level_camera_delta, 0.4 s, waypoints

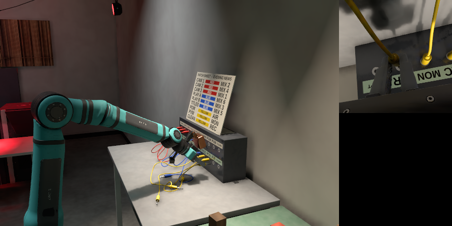R 155 525 1286, 69 68 25, -34 -1 94, 13. Camera 604, 0 20 98, 100 1 0

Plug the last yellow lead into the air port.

R508502503501499492487
